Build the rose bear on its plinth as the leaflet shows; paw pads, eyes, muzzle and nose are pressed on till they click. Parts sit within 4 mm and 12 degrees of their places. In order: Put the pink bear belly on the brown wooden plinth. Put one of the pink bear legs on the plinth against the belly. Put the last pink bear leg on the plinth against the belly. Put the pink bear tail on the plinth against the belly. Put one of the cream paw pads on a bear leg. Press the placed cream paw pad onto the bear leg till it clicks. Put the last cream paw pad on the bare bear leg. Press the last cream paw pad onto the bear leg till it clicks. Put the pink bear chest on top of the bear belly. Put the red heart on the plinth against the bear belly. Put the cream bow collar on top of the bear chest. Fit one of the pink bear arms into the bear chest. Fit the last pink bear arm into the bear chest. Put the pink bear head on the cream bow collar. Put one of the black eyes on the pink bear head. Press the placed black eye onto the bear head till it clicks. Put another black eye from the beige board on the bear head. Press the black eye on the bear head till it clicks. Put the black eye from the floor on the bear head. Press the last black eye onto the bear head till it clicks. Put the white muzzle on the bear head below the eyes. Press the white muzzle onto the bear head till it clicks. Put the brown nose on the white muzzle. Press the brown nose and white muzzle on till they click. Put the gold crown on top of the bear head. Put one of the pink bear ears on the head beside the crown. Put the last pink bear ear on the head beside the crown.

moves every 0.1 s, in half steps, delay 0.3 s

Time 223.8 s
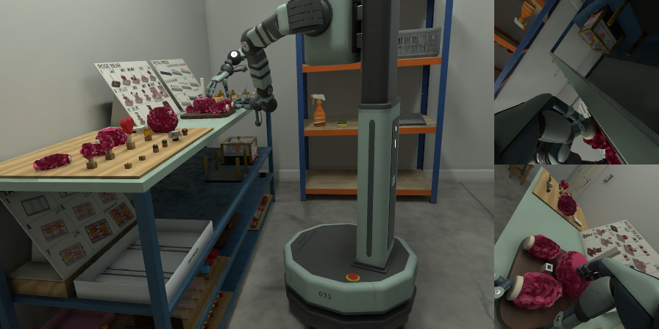C516 R464542685490599494422489438081t513489603i518589604m503590605r489590602e544466683 L484553677404498526474499403000t512461603i519460605m504461604r492466553e507486609

L482498500i497512494r500500498
L480498500r500500498
Lr500499498
L479500498
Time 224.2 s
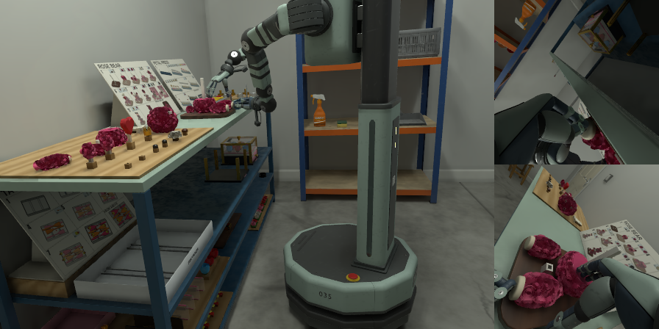C516 R465542685490599495422489438081t513489603i518589604m503591605r489590602e544466683 L484554677404499527473499404000t512461603i519460605m504461604r492466551e507486609

Lr500499499
Rm502487502 Lr500499499
hold
L483500496r500499499
Rm502487502 L487500495
Rm502487502 L492500493
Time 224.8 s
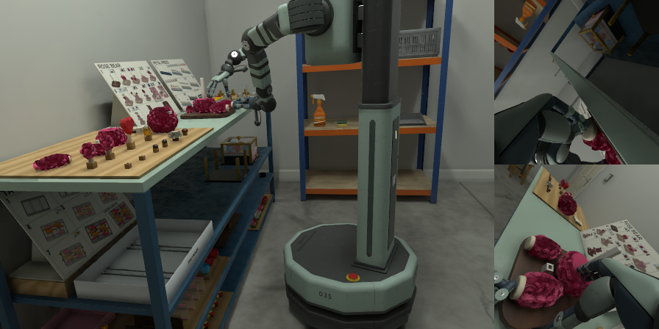C516 R465542685490599495422489438081t513489603i518589604m503591605r489590602e544467683 L484553677404499527473499404000t512460602i519462604m504461604r492465548e507485609

L499500494i496509495
Rm501487503 L501500496
Li496509495
Lt502484492i496506497m500508495
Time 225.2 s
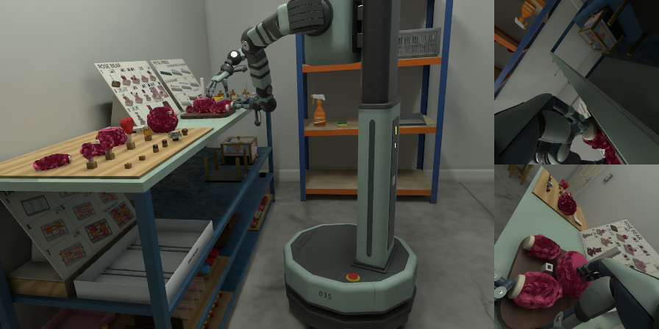C516 R464542685490599495422489438081t513489603i518589604m504590605r489590602e544467683 L484553677404498526474499404000t512460602i520462604m504461604r492464547e507485609

Rm501489502
Lt503480489i496510495m500510494
Lt504480489
Lt504481489
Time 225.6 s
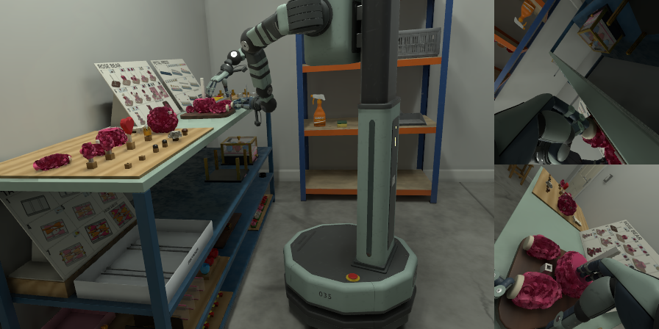C516 R464542685490599494422489438081t513489603i518589604m504589606r489590602e544466683 L484553676403498526474499403000t512459602i519461604m504461604r492464547e507485609

Rm500489502 Lt502491495i499502498m501502497r500501502
Lt500511501i500488501m501486501r500502505
Rm500489502 Lt500522503i501477502m501480502r500502506
Lt500525504r500502506
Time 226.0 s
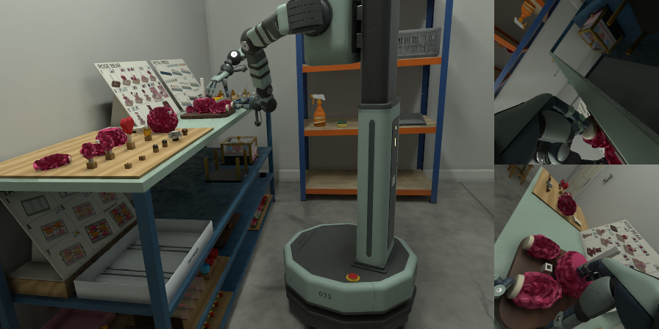C516 R464542685490599495422489438081t513489603i518589604m504589605r489590602e544466683 L484553676403498526474499403000t513458602i520462604m504461604r492464547e507485609

Lt500521502i500484500m500485501r500500504
Lt500511500i499493499
Lm500495500
Rm501490502
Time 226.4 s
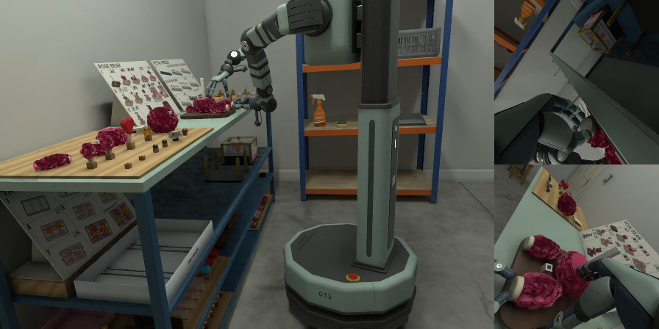C516 R464542685490599495422489438081t513489603i518589604m503589605r489590602e544466683 L484553676404498526474499403023t513478605i521441606m505443605r492467554e507485609

hold
hold
Rm500490502
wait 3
L494500501
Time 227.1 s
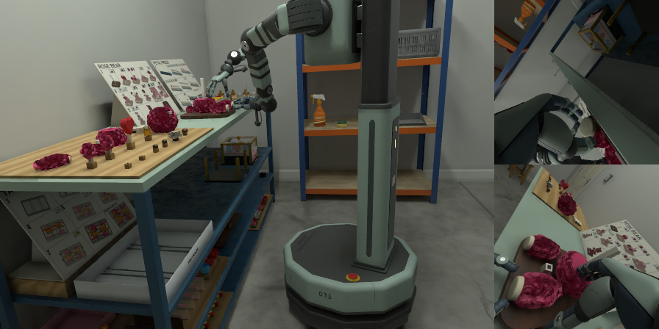C516 R464542685490599495422489438081t513489603i518589604m503590605r489590602e544466683 L484553676404498526474499403036t513485604i520436605m505436605r492466555e507485609

L490500502
L488500503
L488500503
L492500502
L496500499
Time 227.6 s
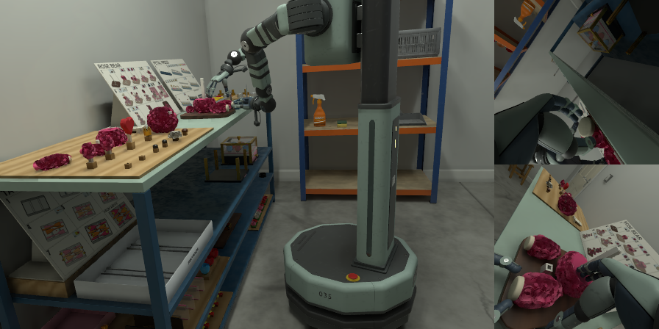C516 R464542685490599494422489438081t513489603i518589604m503590605r489590602e544466683 L483553677404498526474499403036t513485604i520436605m505436605r492466555e507485609

hold
hold
Lt500498500i500501500m500502500
Lt500495500i500504500m500505500
Lm500505500
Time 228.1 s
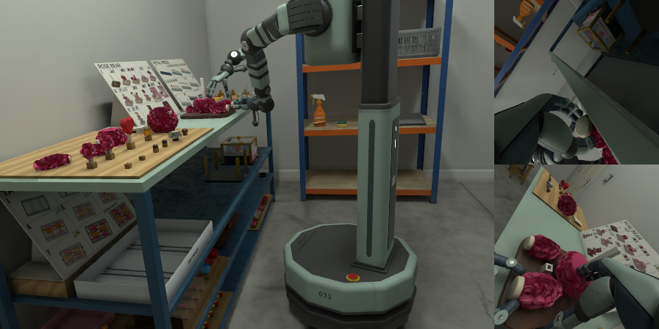C516 R464542685490599494422489438081t513489603i518589604m503590605r489590602e544466683 L481553677404498526474499403036t513485604i520436605m505436605r492466555e507485609

Lt500496500i500504500m500505500
Lt500501500i500504500m500501500
Li500504500
Lt500498500i499500500m500502499
Lt500492499i500501500m500504499r500500498
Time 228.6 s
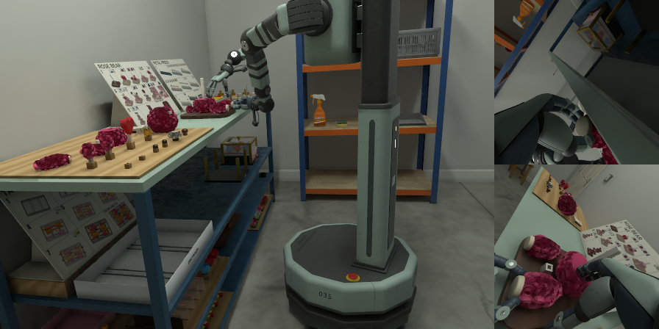C516 R464542685490599494422489438081t513489603i518589604m503590605r489590602e544466683 L481553677404498526474499403029t513482604i520440605m505440606r492466555e507485609

Lt500494499i500499500m500502499
Li500501499m500503499r500500497
Lm500504499
Li500503500r500500498
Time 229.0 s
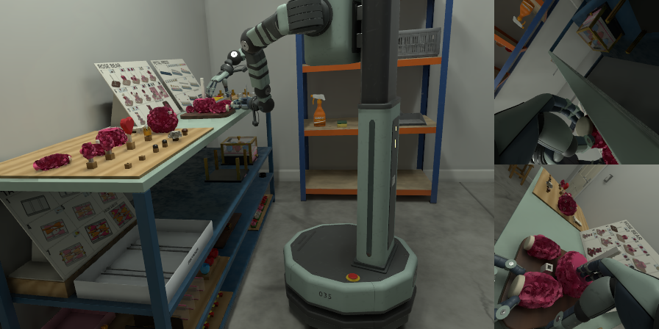C516 R464542685490599494422489438081t513489603i518589604m503590605r489590602e544466683 L481553677404498526474499404028t513482604i520441605m505441605r492466555e507485609

Lr500499498
hold
Lt500495500
Lr500500499
Lt501495499i499502499
Rm501490501
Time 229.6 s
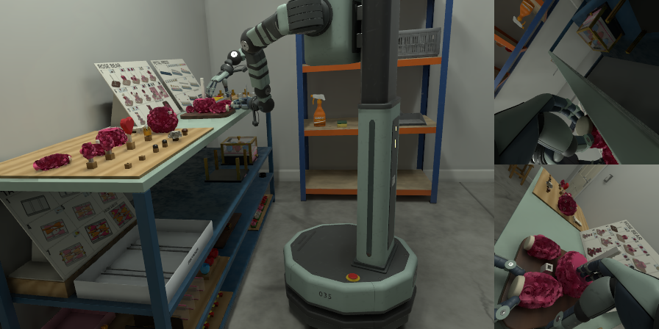C516 R464542685490599494422489438081t513489603i518589604m503590605r489590602e544466683 L481553677404498526474499404027t513481604i520441606m505441605r492465550e507485609

L500498498t501494499
L502498498r500499499
Rm501489502 L503500497m500505499
L504500499
L504500499t500494499
Rm500489503
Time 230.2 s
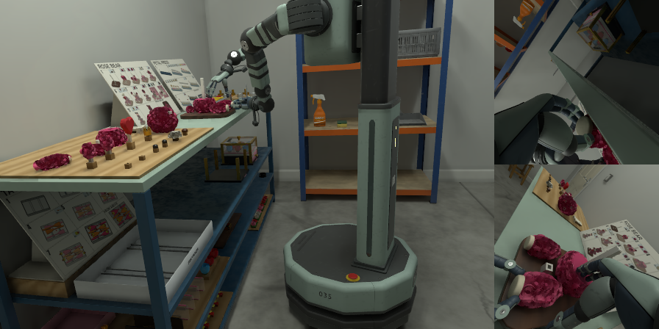C516 R464542685490599494422489438081t513489603i518589604m504590604r489590602e544466683 L481553677404498526474499403027t513481604i520441605m505441606r492465549e507485609

Li500503500
hold
Lt500495499i500502500m500503499
Lt500498500i500501500m500501500
Rm500489503 Lt500501500i500499500m500499500
hold
Lt500501500i500499500m500499500
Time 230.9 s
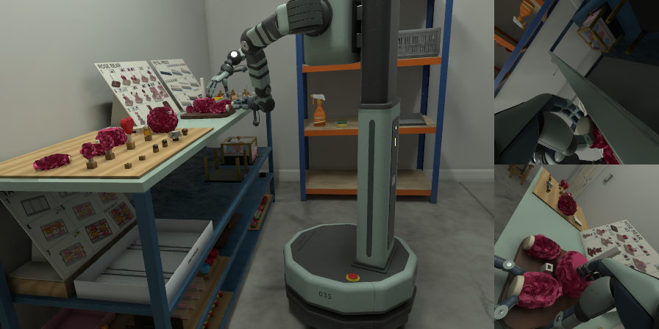C516 R464542685490599495422489438081t513489603i518589604m503590605r489590602e544466683 L482553677404498526474499403027t513481605i520441606m505441606r492464549e507485609

Lt500501500i500498500m500499500
Lt500503500i500496500m500497500
Lt500506500i500493500m500492500r500501502
Lt500507500i500493500r500501504
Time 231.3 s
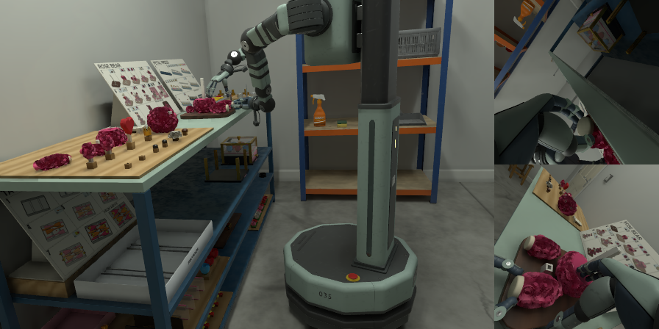C516 R464542685490599495422489438081t513489603i518589604m503590605r489590602e544466683 L482553677404498526474499403030t513482605i520439606m505440606r492464549e507485609

Li500496500r500501505
Rm501489502 Lr500501504
Lr500501503
R508520498 L500500498
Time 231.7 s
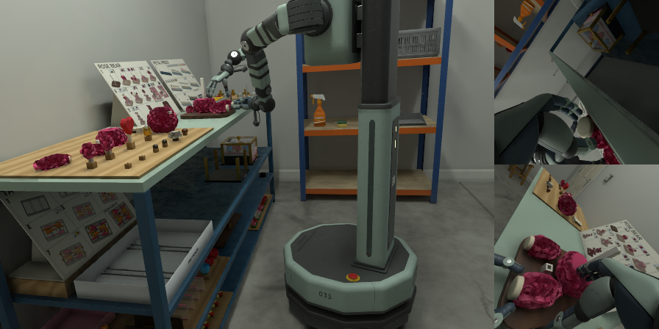C516 R464542685490599494422489438081t513489603i518589604m503590605r489590602e544466683 L482553677404498526474499403043t513488605i520432606m505433606r492465551e507485609

R508514498 L505500497m500500499
R510506498 L515500493
R510492500 L521496485
R513476503 L527492474
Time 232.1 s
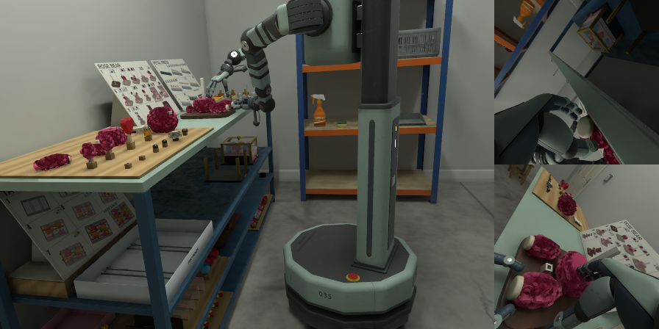C516 R464542685490599494422489438081t513489603i518589604m504590605r489590602e544466683 L482553677403498526474499403045t513490605i520432606m505432606r492466555e507485609

R526460515m500495501 L529486455502498500500
R536450525502500500500m499506499 L525480435503498497500
R539454528501500506500m499509498 L510474424507496492500
R539464526503500512500m499509498 L492472418512492487500
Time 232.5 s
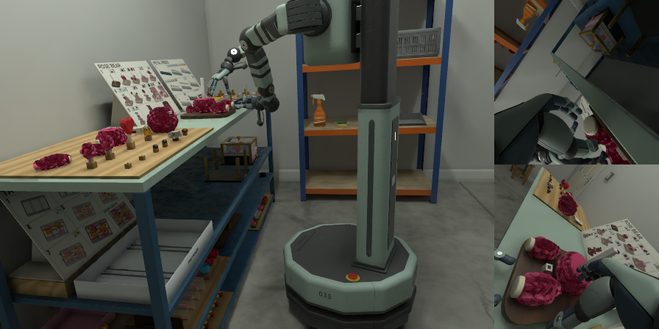C516 R466538687493600495422492438081t513489603i518589604m504580607r489590602e544462683 L487553673404498526474499403045t513490605i520432606m505432605r492466555e506484609

R531474522502500520500 L478470417515488482500
R524482517504500526500 L467468415516486478500e463460471
R519488514504498528500 L463468414518486478500e467458472
R519490514503498530500 L462468412518486478500e471456470
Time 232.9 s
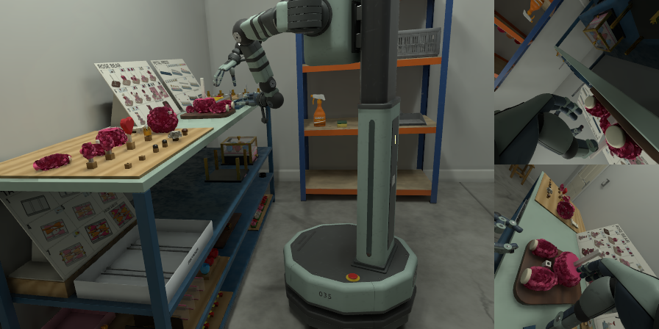C516 R474529694486599497422487438081t513489603i518589604m503588606r489590602e550451686 L488547656403505522478507403045t513490605i520432606m505432605r492466555e500478605

R521492514503500530500 L464470412518486478500e475456471
R521492514504500530500 L463470414518484478500
R519490514504500530500 L464472418518484478500
R517494513503500530500 L465474424518486478500
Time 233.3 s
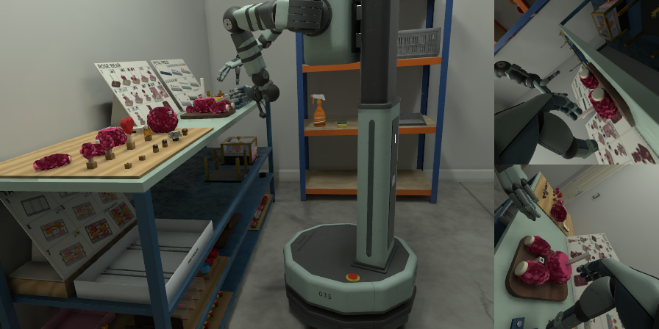C516 R478527698465594498427472437081t513489603i518589604m503589605r489590602e556447690 L480541637403519513491523403045t513490605i520432606m505432605r492466555e493467599

R513496512503498530500 L463474432520486477500
R510500510503498530500 L462476441519486475500
R506502511504500530500 L462478447517486476500
R504504507504500530500 L461478453517484476500
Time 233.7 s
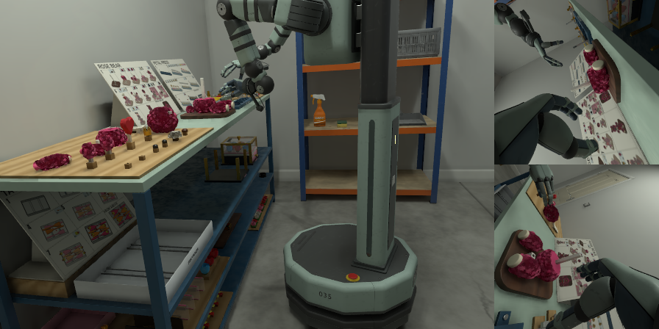C516 R481525701444583501436457436081t513489603i518589604m503589605r489590602e562449695 L473535619407535507507536407045t513490605i520432606m505432605r492466555e489457592

R501506506503500530500 L460476458519484475500
R500506508503500530500e519566522 L458476460519486475500
R500506508504500530500e523570522 L459478462519486475500
R502506508504500530500 L459478462519484475500
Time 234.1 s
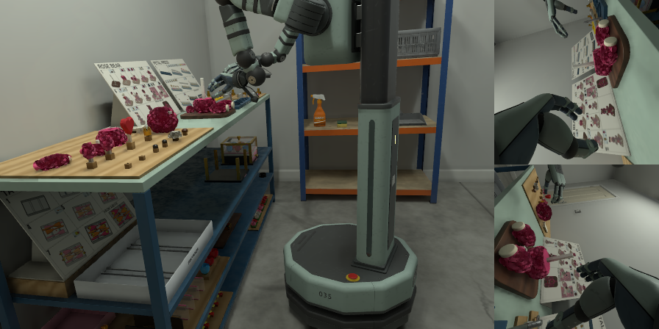C516 R481525704427568502447445435081t513489603i518589604m503589605r489590602e565457700 L464531608414552503525546415045t513490605i520432606m505432605r492466555e487446584

R503506505502498526500e516574509 L458476460517484476500
R500504502503498522500e518566506 L458476458517486476500
R500502502502500518500e512550499 L460478456519486475500
R503502503501502514500e506540499 L462478455519486475500e553482566
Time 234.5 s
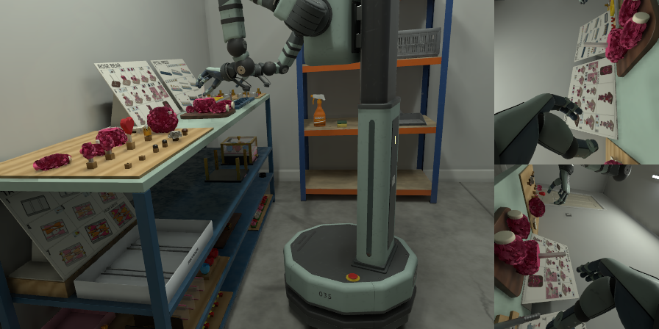C516 R480526706413550503461436433081t513489603i518589604m503590605r489590602e569471704 L455526600426567502544551426045t513490605i520432606m505432605r492466555e489435575

R503504503502500510500e505530497 L463480451519484475500e525500538
R502500500501500506500e503524497 L461482445520486477500
L462492430519486475500
L466498419519486475500
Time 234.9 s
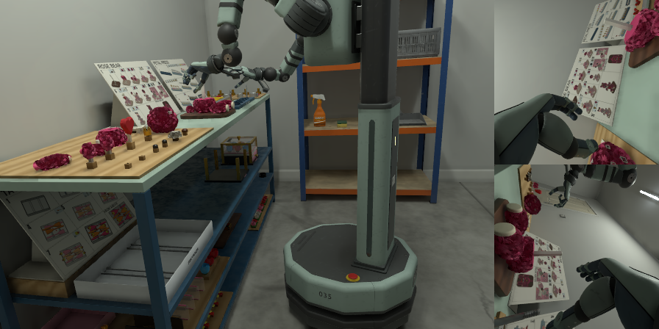C516 R480526708408539504469433433081t513489603i518589604m503590605r489590602e572482705 L447521592439579505561551440045t513490605i520432606m505432605r492466555e498427581

L471500412519486475500
R502498498 L472502412520486477500
L472502412520486477500
L470500410519484475500
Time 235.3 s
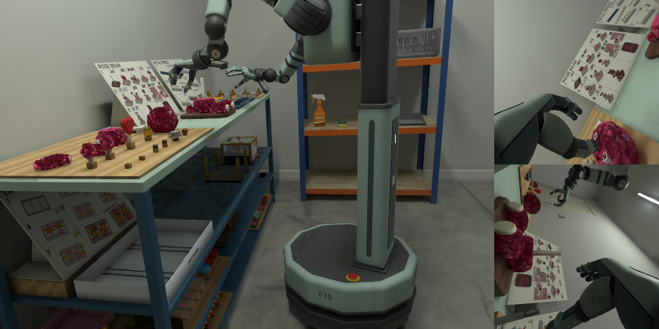C516 R480527707407537504470433432081t513489603i518589604m503590605r489590602e573484705 L439520576454588512577546455045t513490605i520432606m505432605r492466555e493426571

L468500409517484476500
L470502410517486476500
L471504412519486475500
L469504413519484475500
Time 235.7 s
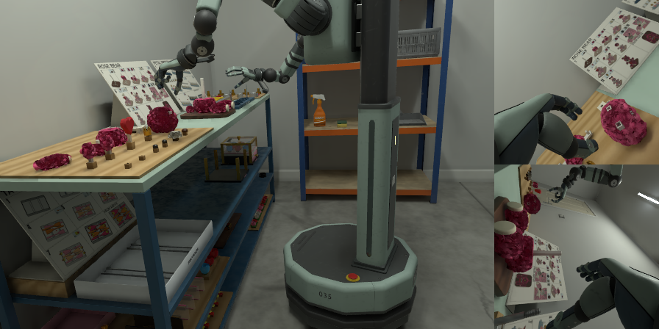C516 R480527707407537504470433432081t513489603i518589604m503590605r489590602e573484704 L433521557469593521588536470045t513490605i520432606m505432605r492466555e488426554

L469504413517484476500
L471502414517486476500
L475500424516488478500
L477498433515488482500
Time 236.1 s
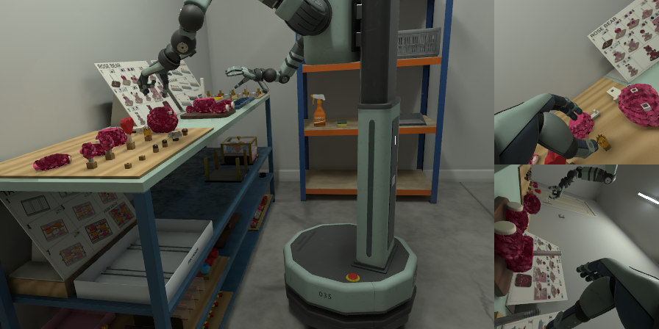C516 R480527707407537504470433432081t513489603i518589604m503589605r489590602e573484704 L426522538484593532597521485045t513490605i520432606m505432605r492466555e486429540

L482500447512490487500
L489500459508494490500
L492500471507496492500
L493498477505496493500
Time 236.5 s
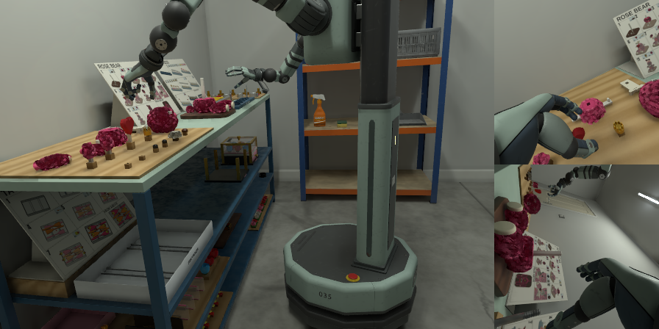C516 R480527707407537504470433432081t513489603i518589604m503589605r489590602e573484704 L421522522496590543600507496045t513490605i520432606m505432605r492466555e485435526

L497498488
L502498498
hold
hold
